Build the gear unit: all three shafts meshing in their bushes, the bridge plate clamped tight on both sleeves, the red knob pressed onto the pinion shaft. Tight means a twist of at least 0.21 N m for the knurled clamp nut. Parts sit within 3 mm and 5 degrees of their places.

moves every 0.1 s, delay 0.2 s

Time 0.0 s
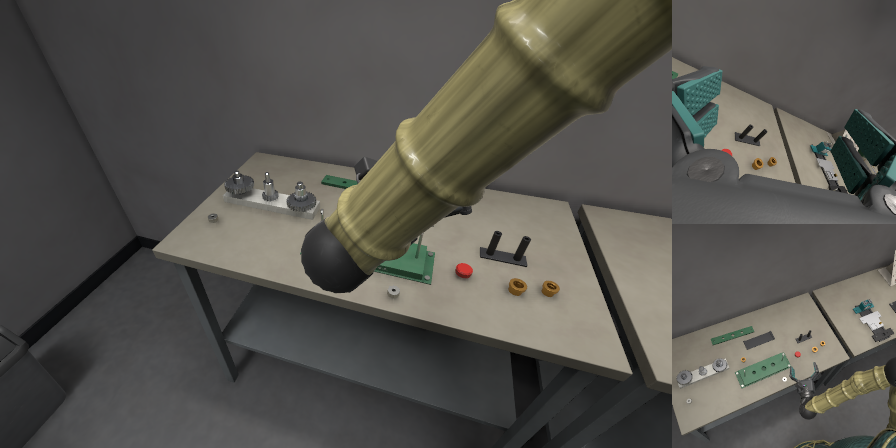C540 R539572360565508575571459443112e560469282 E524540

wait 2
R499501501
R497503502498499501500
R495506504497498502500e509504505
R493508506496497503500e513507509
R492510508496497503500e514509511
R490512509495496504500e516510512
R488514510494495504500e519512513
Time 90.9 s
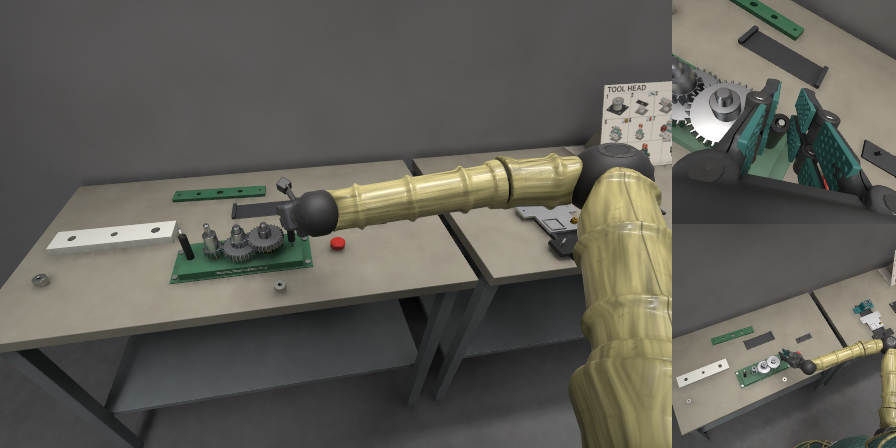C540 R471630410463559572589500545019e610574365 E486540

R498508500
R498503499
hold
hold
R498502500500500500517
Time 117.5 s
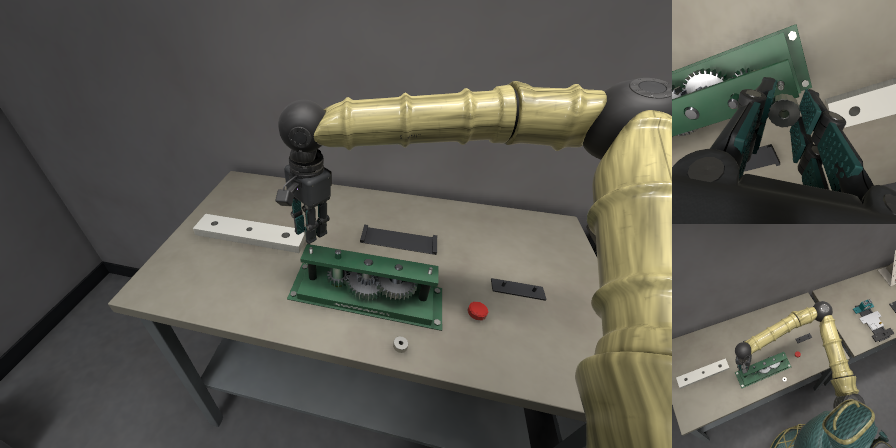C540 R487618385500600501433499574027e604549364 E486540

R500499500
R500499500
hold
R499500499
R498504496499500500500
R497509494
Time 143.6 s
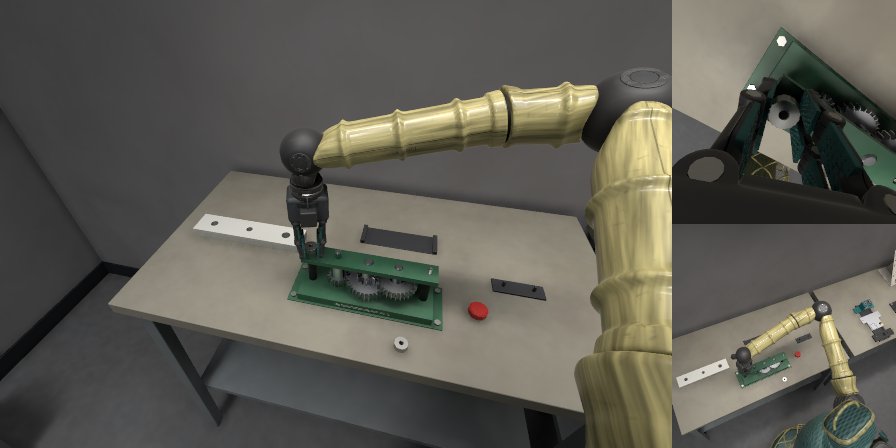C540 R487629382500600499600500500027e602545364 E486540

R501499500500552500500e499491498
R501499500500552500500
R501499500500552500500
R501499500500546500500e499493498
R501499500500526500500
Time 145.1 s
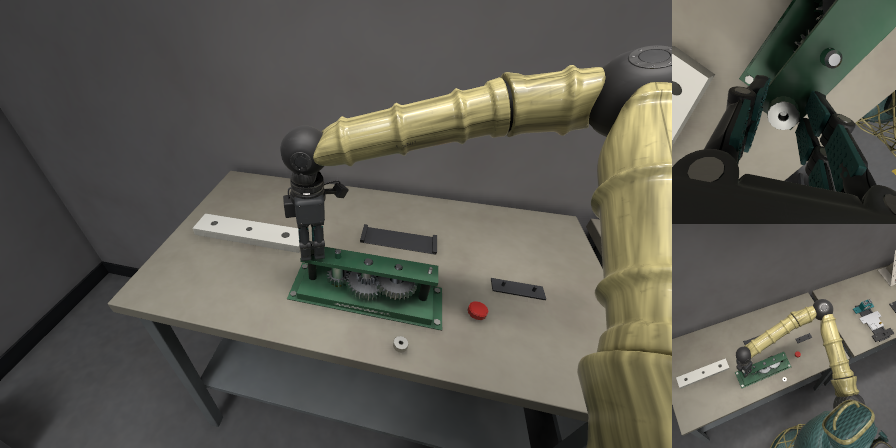C540 R487628382500600499518499402040e600539363 E486540

R500500499500451500500e503510502
R499500499500449500500
R499500500500449500500
R499500500500449500500e502510502
R500499500500449500500
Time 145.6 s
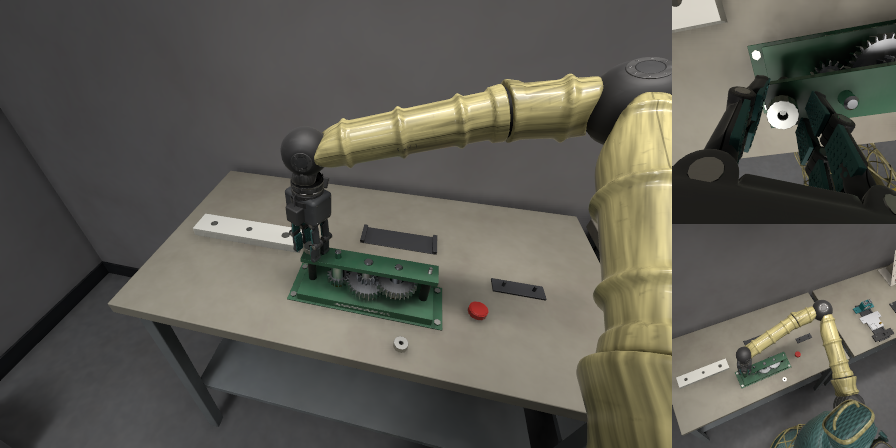C540 R487629382499600500584500445040e601542363 E486540

R500500500500450500500
R500500499500450500500e500509502
R499500499501449500500
R500500500501449500500
R500499500500449500500e501507501
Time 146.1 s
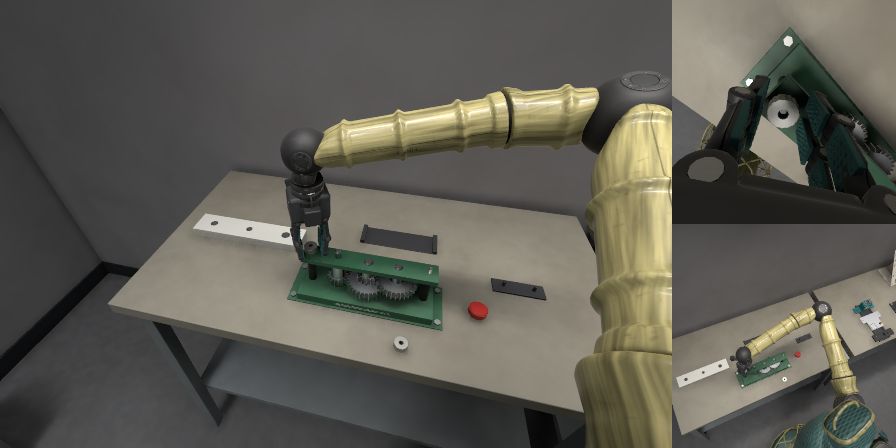C540 R487629382500600499593501536040e602547364 E486540

R499500500500450499500
R499500500500450500500
R499499500500449500500e503507501
R500499499500449500500
R500501499500449500500
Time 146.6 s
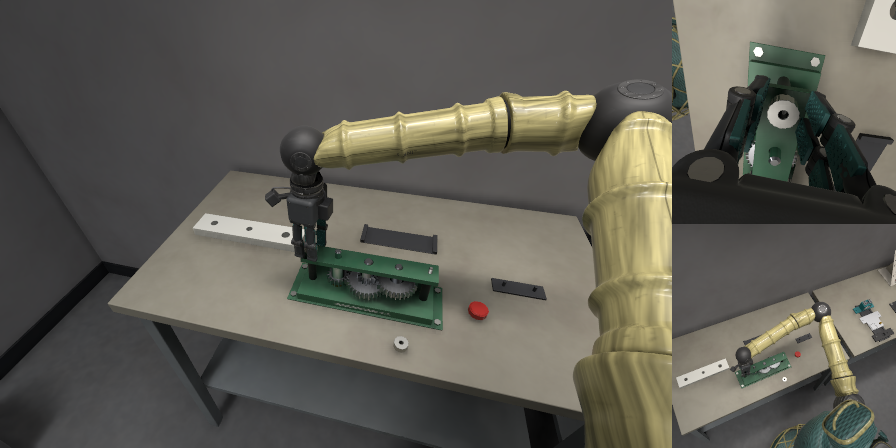C540 R487628382500600499526501597040e603550365 E486540

R499501500500450500500e502507501
R499500500500450500500
R500499500501449500500e500507501
R500500499501449500500
R500500499500449500500
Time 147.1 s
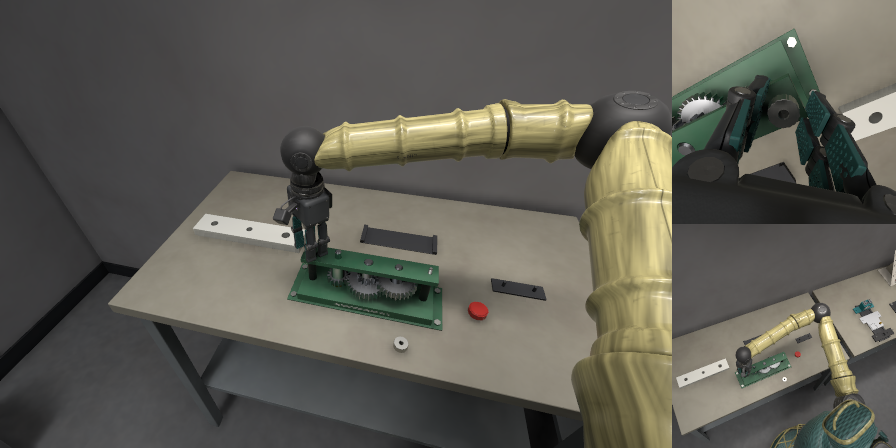C540 R487629382499600499436500577040e604554365 E486540

R499500500500450499500e501505501
R499500500500450499500
R500500500500449500500
R500499500500449500500e501508501
R500500499501449500500
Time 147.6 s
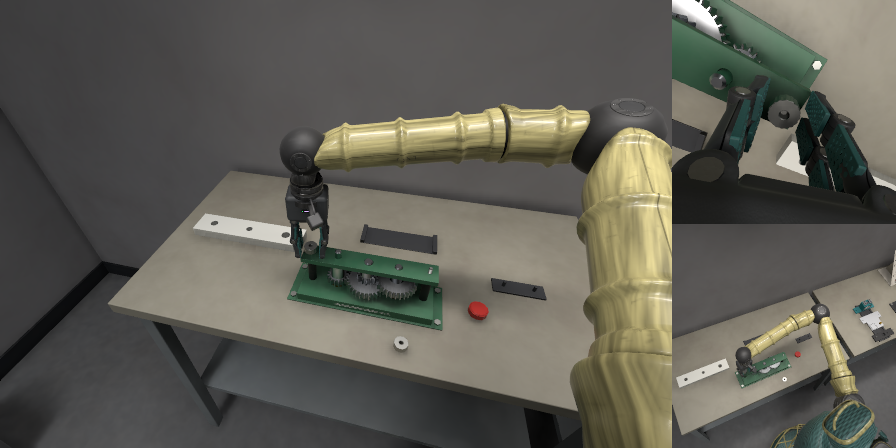C540 R487629382500600499400500493040e604557366 E486540

R499500499500450500500
R499500500500451500500
R499499500500466500500
R500500500500486500500
hold
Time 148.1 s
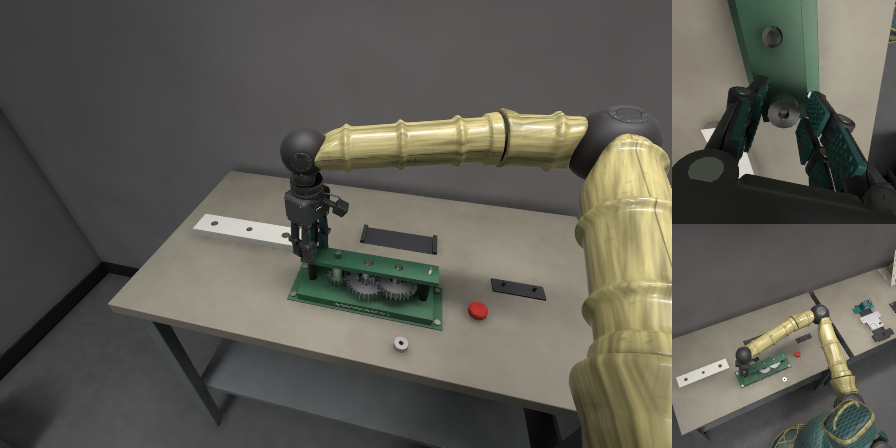C540 R487629382500600499444499417040e604559366 E486540

hold
R500499499500501500460
hold
hold
R499500500
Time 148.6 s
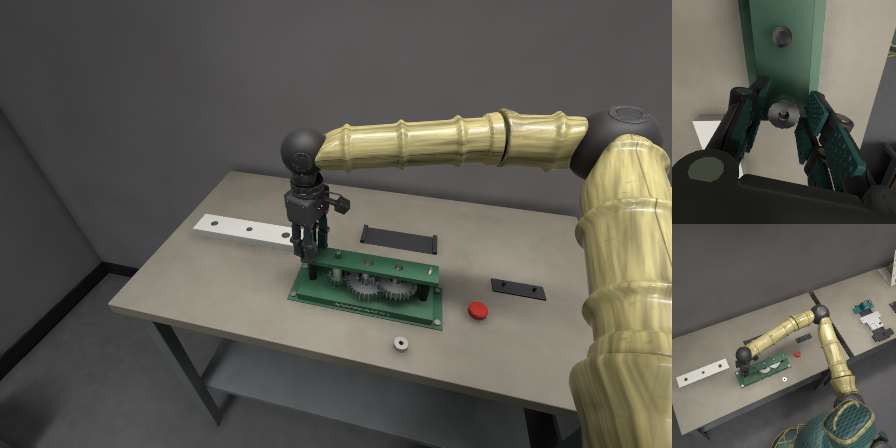C540 R487629382500600499449499414030e605559366 E486540

R499500500500501500500
R499500500500517500500e501501500
R499500500500538500500
R499500500500550500500e499497500
R499500500500553500500
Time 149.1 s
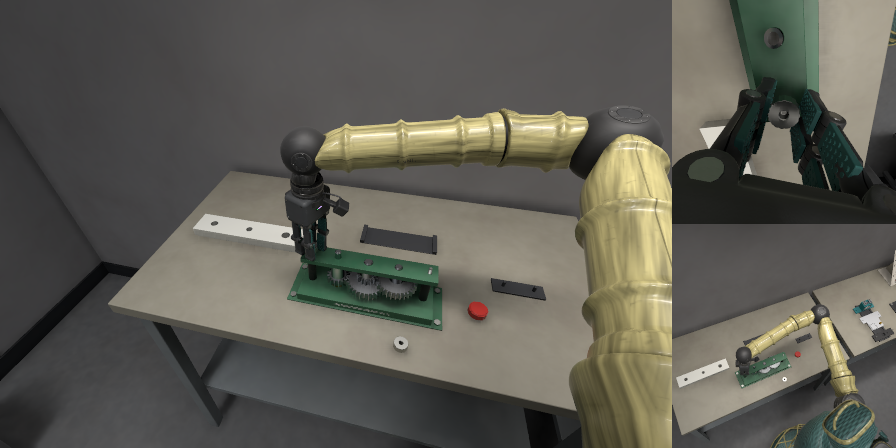C540 R487629382500600499434499425027e604559366 E486540

R500500500500553500500
R500500500500553500500e500495499
R500500500500553500500
R500500500500553500500e498497500
R500500500500553500500
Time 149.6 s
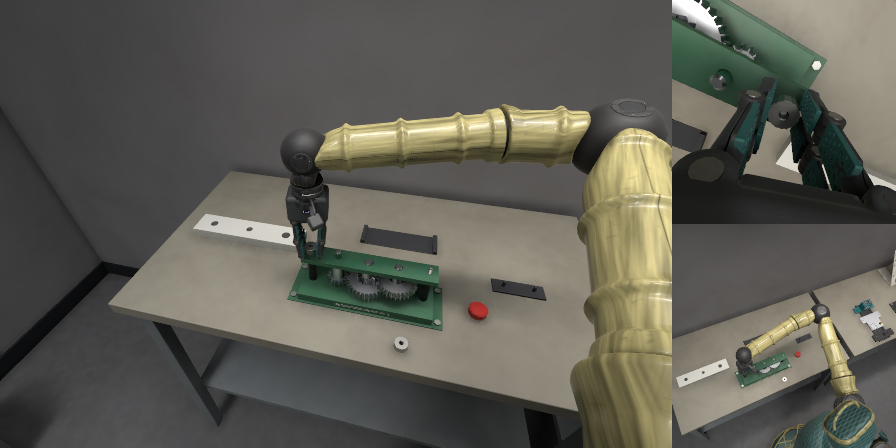C540 R487629382500600500401500513027e604557366 E486540

R500500500500553500500
R500500500500552500500e500495499
R501500500500552500500
R501500500500553500500
R501500500500553500500e500495499
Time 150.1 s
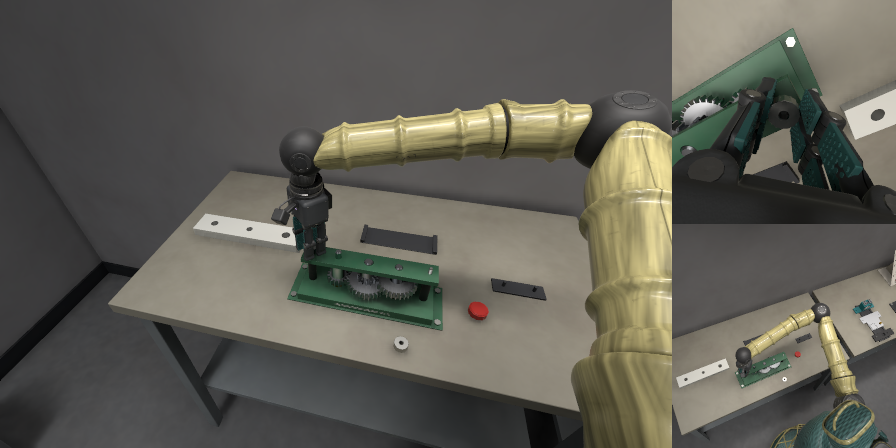C540 R487628382500600500456500590027e603554365 E486540

R501500500500553500500
R501500500500553501500
R501499500500553501500e501494498
R501499500500553500500
R501499500499552500500
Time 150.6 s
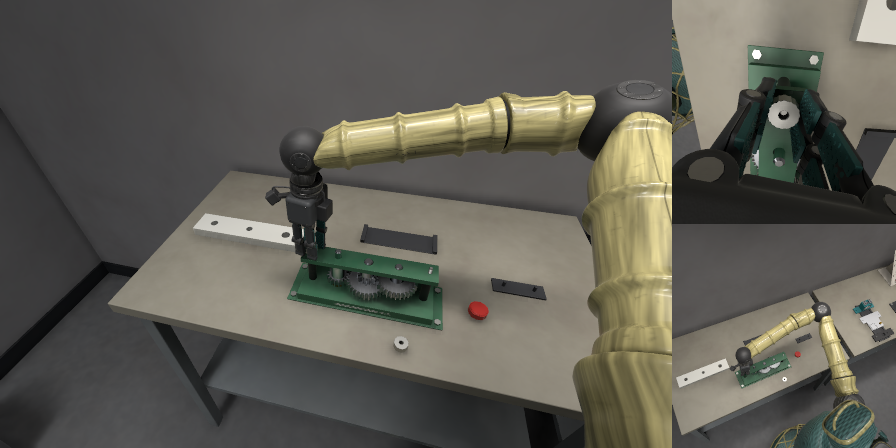C540 R487628383500600500550500586027e603550365 E486540

R501499499499552500500e499494499
R501499499500553500500
R501499499500553500500
R501499499500547500500e501493498
R501499499500540501500
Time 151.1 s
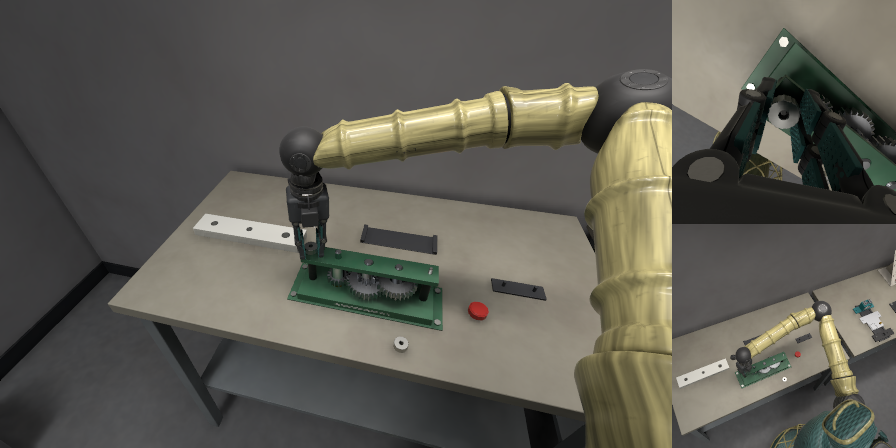C540 R487629382500600500600500506027e602546364 E486540

R501499499500533501500
R500499499500527500500
R500499499500521500500
R500499500500516500500
R500499500500510500500e502502500
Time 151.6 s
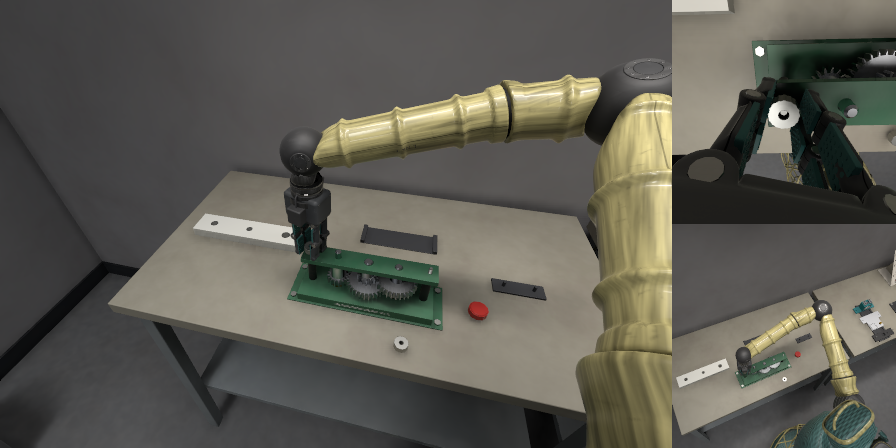C540 R487629382500600500584500446027e601543363 E486540

R501499500500505500500
hold
hold
R500499500500501500517
hold
